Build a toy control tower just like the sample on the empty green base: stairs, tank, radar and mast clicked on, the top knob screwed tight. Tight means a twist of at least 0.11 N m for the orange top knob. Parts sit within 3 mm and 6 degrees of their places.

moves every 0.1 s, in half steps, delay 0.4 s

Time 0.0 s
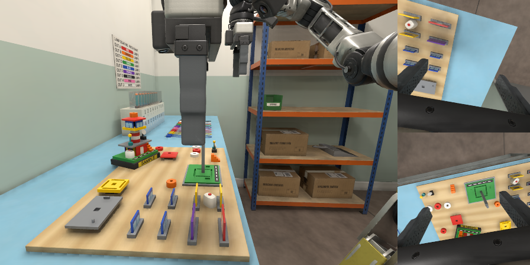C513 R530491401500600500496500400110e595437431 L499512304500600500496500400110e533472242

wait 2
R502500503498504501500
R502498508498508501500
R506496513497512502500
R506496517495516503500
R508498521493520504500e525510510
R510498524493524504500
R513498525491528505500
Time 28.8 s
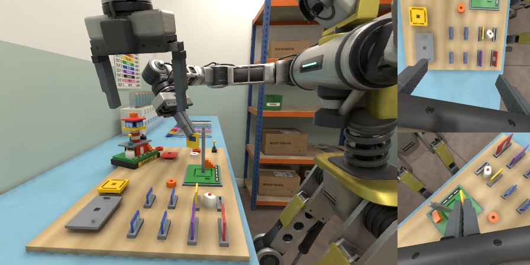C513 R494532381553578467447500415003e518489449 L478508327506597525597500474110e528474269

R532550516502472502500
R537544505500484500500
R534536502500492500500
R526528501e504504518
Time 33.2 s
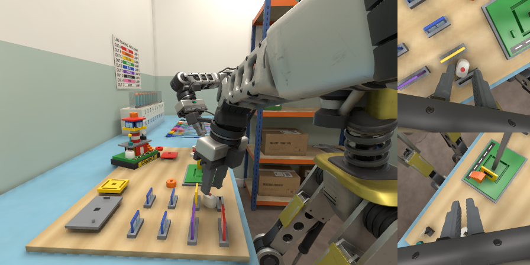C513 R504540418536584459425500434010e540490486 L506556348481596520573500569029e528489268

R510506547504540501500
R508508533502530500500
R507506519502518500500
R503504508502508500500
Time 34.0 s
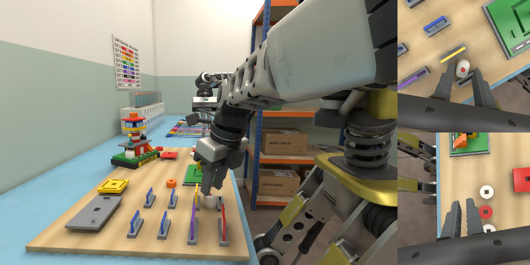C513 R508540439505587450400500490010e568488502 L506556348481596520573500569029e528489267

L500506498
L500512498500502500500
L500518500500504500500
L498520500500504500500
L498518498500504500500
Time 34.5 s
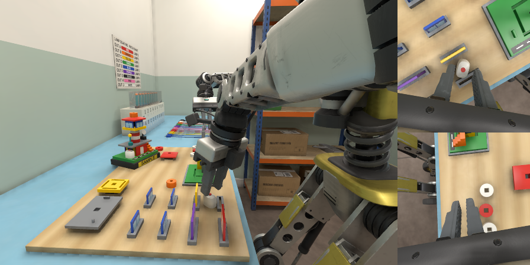C513 R508540439504587450400500491010e568488502 L506556348481596520573500569029e528489268

L498512498500504500500
L498508498500502500471
hold
hold
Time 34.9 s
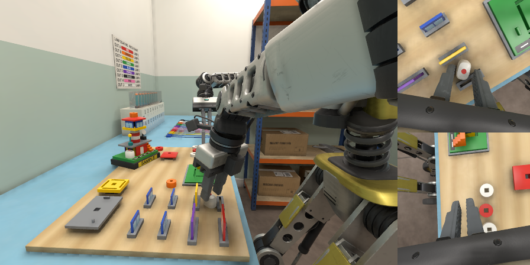C513 R508540439504587450400500491010e568488502 L506560348482596520574500567029e528491268

hold
L500498502
L500494502
L501490504500498500500
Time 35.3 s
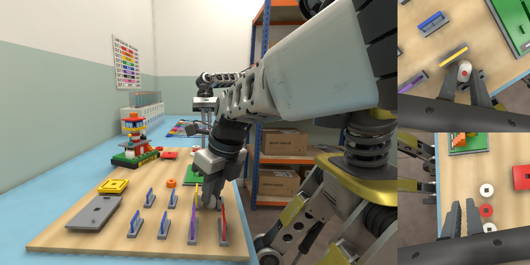C513 R508540439504587450400500491010e568488502 L506562348482596520575500566020e528491268

L499476510500490500500
L501460520500480500500
L502452534500466500500
L502450548500454500500
L502460566500448500500e438484586
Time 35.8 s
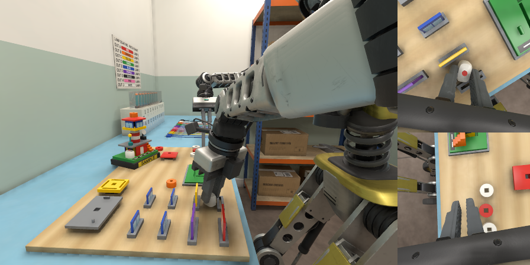C513 R508540439504587450400500491010e568488502 L506561348482596520575500566020e528491268

L500476579500446500500e435486607
Re500492500 L500502577500446500500e445504610
L501524568500450500500e462526596
L500536550502460502500e478530577
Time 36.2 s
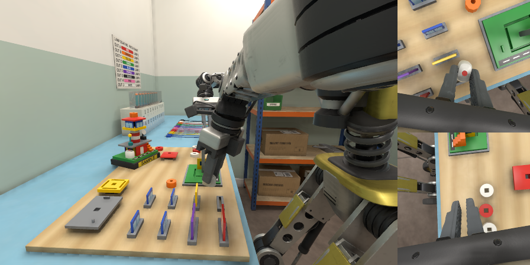C513 R508540439504587451400500491010e568488502 L506551355477596515557500582020e521488275

L498538533502472502500e490530550
L498528516500484500500e495518525
L499516504e499510508
Le500504500
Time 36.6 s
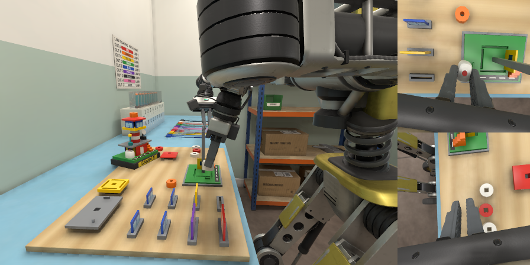C513 R508540439504587451400500491010e568486502 L506550372473596505520501598020e509489298

L500500500
hold
hold
hold
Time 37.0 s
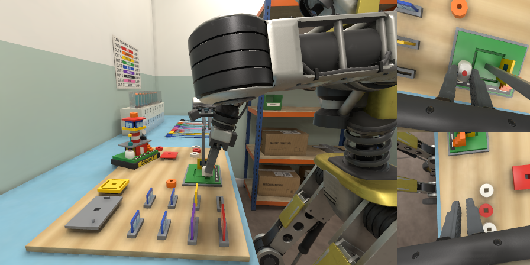C513 R508540439504587451400500491010e568486502 L506557376473596501506501600020e508494305

hold
L502502498
L501504496500498500500
hold
L500504498
L500508498
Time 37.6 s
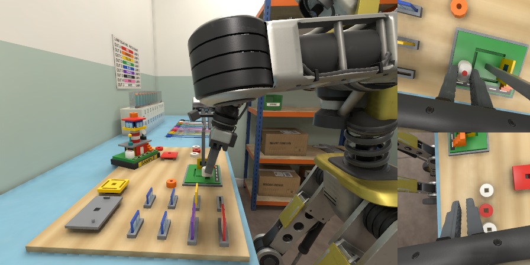C513 R508540439504587450400500491010e568487502 L506557376472596501506500600020e508494305

L502508498
L502508498
L502510498
L500512498
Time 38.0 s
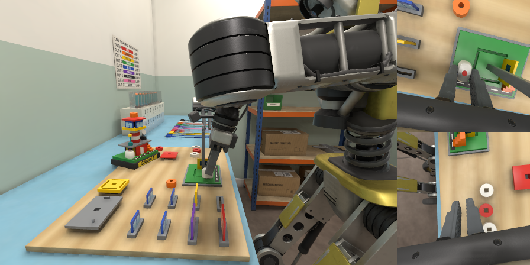C513 R508540439504587450400500491010e568487502 L506558376472596501505501600020e508494305

L502510500
L502510498
L502510498
hold
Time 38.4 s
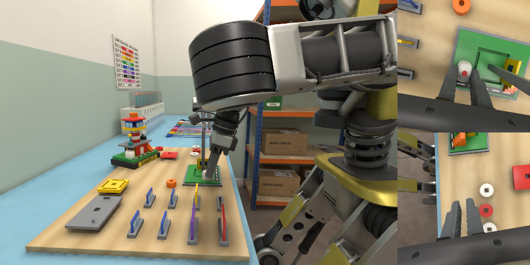C513 R508540439504587450400500491010e568487502 L506559375472596501505500600020e508495305

hold
L500506498
L500504498500500498500
L500500498
L500496498
L500494498
L500494498
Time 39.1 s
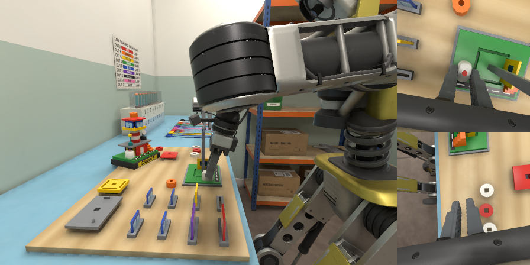C513 R508540439504587450400500491010e568487502 L506560376472596502505500600020e508495305

hold
hold
hold
hold
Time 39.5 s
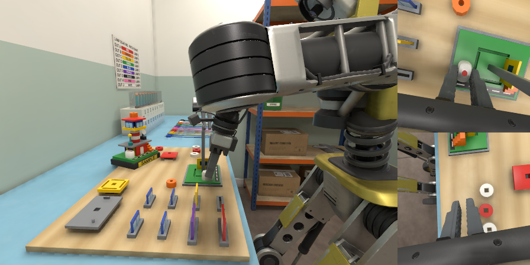C513 R508540439504587450400500491010e568487502 L506559376473596502505500600020e508495304

hold
L502498498
L502500500
L502500500498500500515
L500500500498500500510
L500500500
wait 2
L502496500
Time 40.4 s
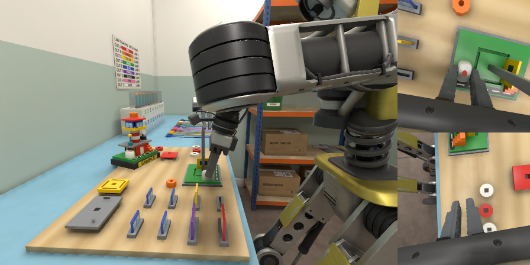C513 R508540439504587450400500491010e568487502 L506559375473596501505500600028e508495305

L502488500
L504478498500504500500
L503470496500508502500
L501468490501518506500
L496470482501528508500
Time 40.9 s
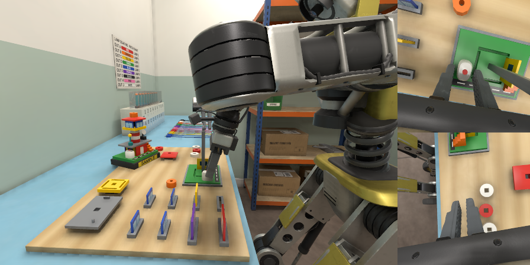C513 R508540439504587450400500491010e568487502 L507559375473596501505500600030e508495305

L491474477503538508500
L489480475503546510500
L489486473504550512500
L490488471505550511500e535482427
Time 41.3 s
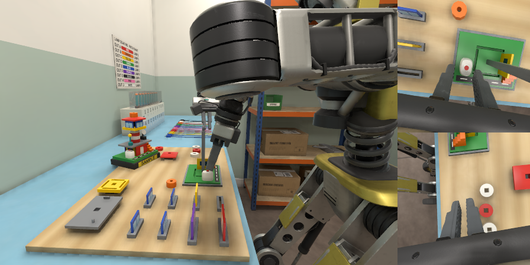C513 R508540439504587450400500491010e568487502 L507552374470595505516500599030e509492302

L490490469507550509500
L490492467507550509487
L490496467507548509500
L490496467509550507500
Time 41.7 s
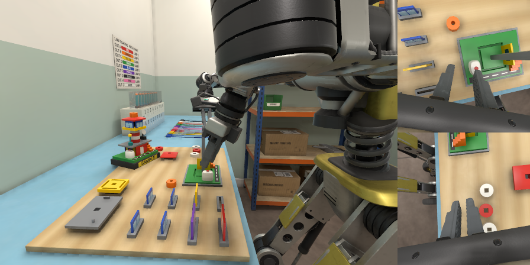C513 R508540439504587450400500491010e568487502 L505548368467592518549500587030e513488289

L490498467509550507500
L488500465511550507500
L488500465511550505500
L490502467511550505500
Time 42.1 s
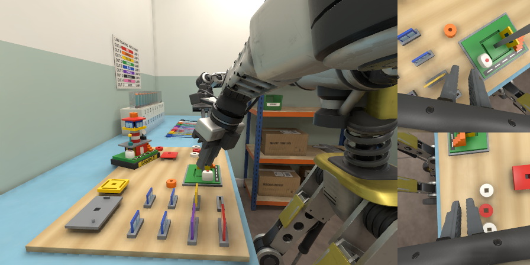C513 R508540439504587450400500491010e568486502 L502547361471589536578500563017e524486272

L492508471510550503500
L495512474512546502500
L496514482510538503500
L496518488506528501500
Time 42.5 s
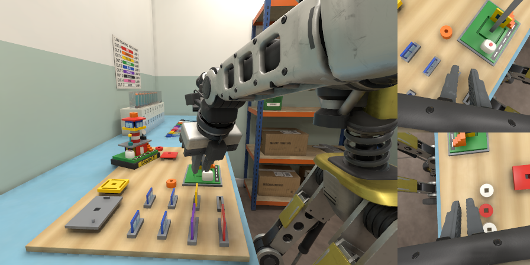C513 R508540439504587450400500491010e568486502 L500546353484584552595500530017e536486261

L497514494504516499500
L498510498
hold
L500502500
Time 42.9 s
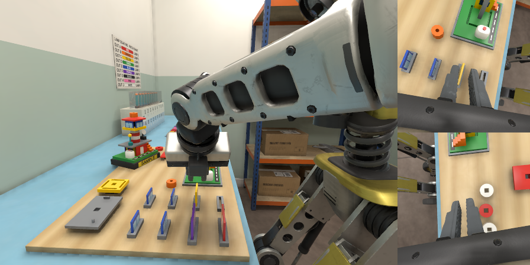C513 R508540439504587450400500491010e568486502 L499549348500579561600500499017e540489258

hold
hold
L502502500
L502506500
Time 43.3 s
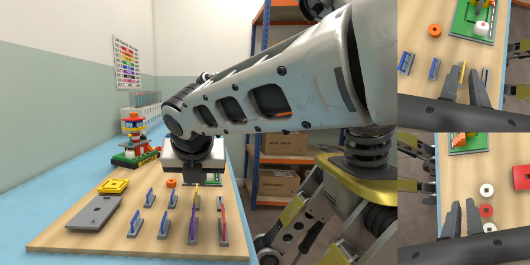C513 R508540439504587450400500491010e568486502 L498551348503579562600500495017e539490259

L500512502
L500516502498502500500
L500518502e493500505
L500518502e494498503
L500512502
L500508500500500500483
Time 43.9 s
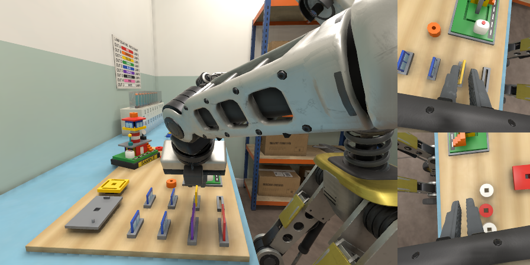C513 R508540439504587450400500491010e568486502 L498552348503579562600500495017e539490259

hold
hold
hold
hold
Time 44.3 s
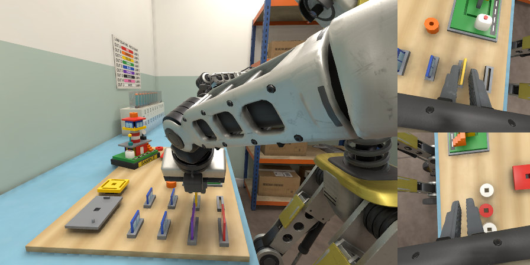C513 R508540439504587451400500491010e568487502 L498556348504579561600500494017e538491260

L500500500
L500498500
L502490500
L502484500
L501476504500508500500
L499470508500518500500
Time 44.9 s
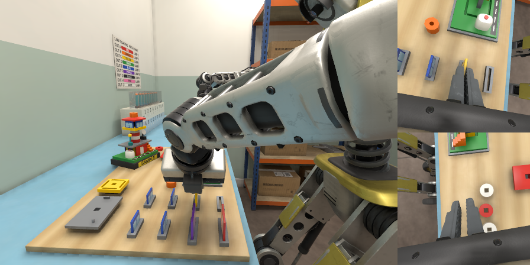C513 R508540439504587450400500491010e568487502 L498556348504579561600500494003e538491260

L500468514500530500500
L503466522500542500500
L504464530500548500500
L507468535500550500500
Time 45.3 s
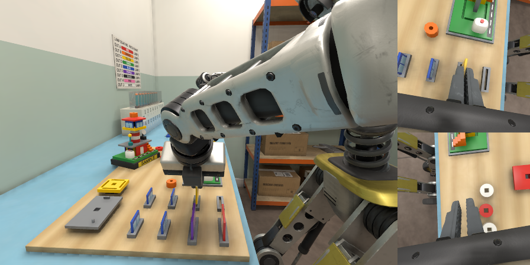C513 R508540439504587450400500491010e568487502 L498552349506579561599500490003e538490259

L507476539500552500500
L505484542500552500500
L506488548500552500500e447496571
L506494550500550500500e448494581
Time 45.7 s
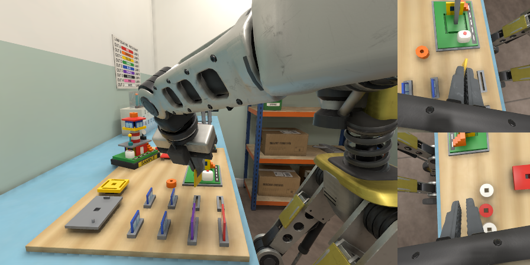C513 R508540439504587451400500491010e568487502 L499544354525579556591500459003e530489266

L506498550500550500500
L506504548500550500500
L504510544500548500500
L501514538500546500500
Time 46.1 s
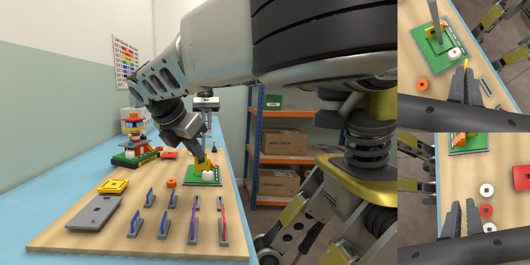C513 R508540439504587451400500491010e568487502 L501541364545579541567500426003e518489280

L502520534500544500500
L504524528500540500500
L503526522500534500500
L502526516500532502500
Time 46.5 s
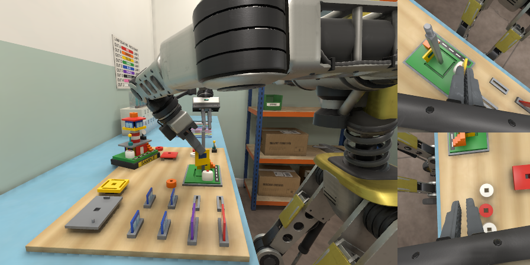C513 R508540439504587451400500491010e568486502 L502542374557579522535500406003e509489299

L501526510500526502500
L499522506500518500500
L498518502
L500514502500502502500
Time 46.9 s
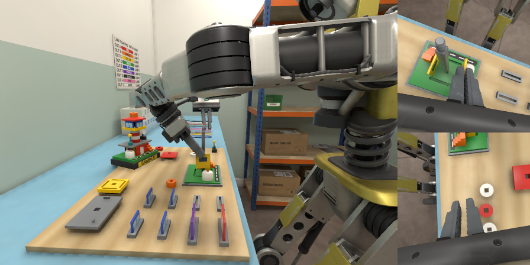C513 R508540439504587451400500491010e568486502 L502547380562579504506500400003e507492316

L500510500500502502500
hold
hold
L500500502
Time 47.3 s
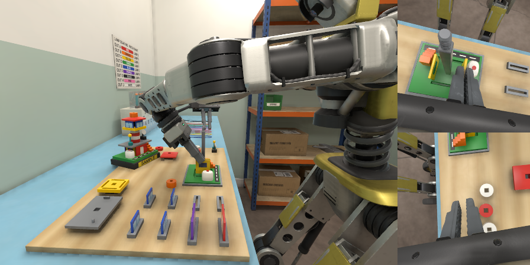C513 R508540439504587450400500491010e568486502 L502552381562579497495500400003e507495323

hold
hold
L500502500
L500504498
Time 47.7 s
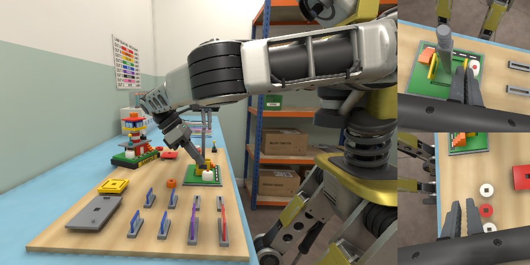C513 R508540439504587450400500491010e568486502 L502553381561579497494500400003e507495323

L500504498
L500504498500498500500
L502506498
L502506498
L502506500
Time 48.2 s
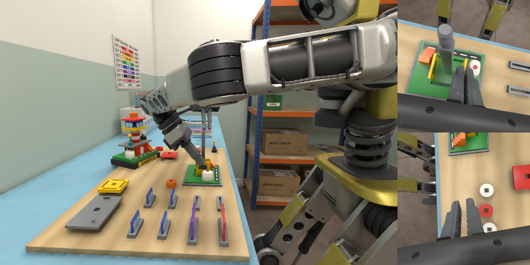C513 R508540439504587450400500491010e568486502 L502553381561579497494500400003e507496323

L500506500
L500506500
L502508500
hold
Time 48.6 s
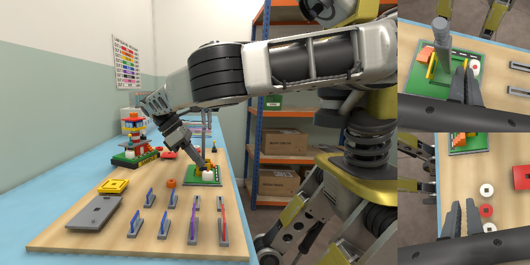C513 R508540439504587450400500491010e568486502 L502554381561579497495500400003e507496323

L502508500
hold
hold
L502508500498500500514
L502508500498500500505
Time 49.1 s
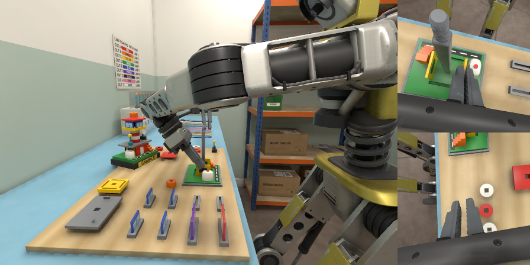C513 R508540439504587450400500491010e568486502 L502555381561579497495500400003e507497323

L500504500
L496494501
L490488501502500500504
L482482502
L479476497500496500500
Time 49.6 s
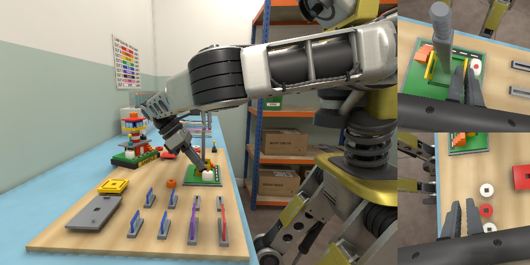C513 R508540439504587450400500491010e568486502 L503556381561579496495500400005e507497323

L480472488500488500500
L485472474500476500500
L493474459500464500500e498480424
L497478444500456500500
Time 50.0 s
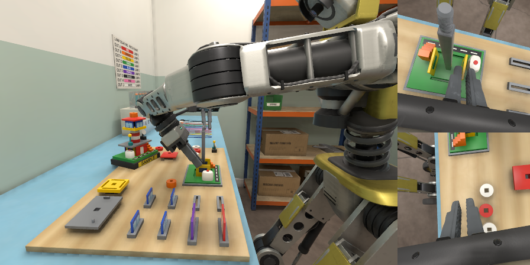C513 R508540439504587450400500491010e568486502 L500553381561579497495500400009e507496324

L498480434500450500500
L499484432500448500500
L500488434500448498500
L500494434500448498508
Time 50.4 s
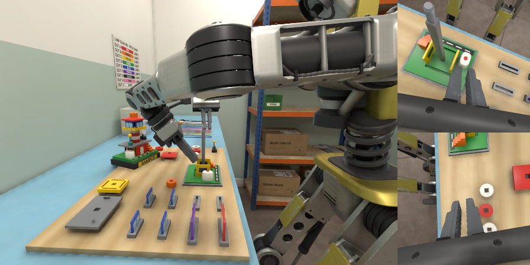C513 R508540439504587450400500491010e568486502 L497547374560579510517500401009e507493314

L500498434500448500500
L502500433500448500500
L502502433500446500500
L500504436500446500500e575490424
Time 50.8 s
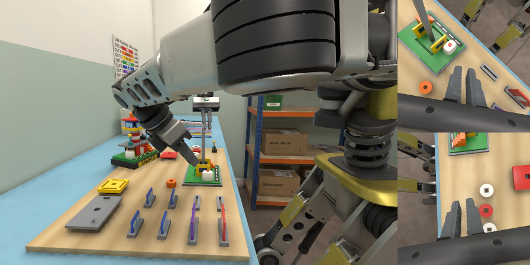C513 R508540439504587450400500491010e568486502 L497544359552579533554500416010e513490289

L502508437500448500500
L502512437500450500500
L500516439500450500500
L499516448500456500500
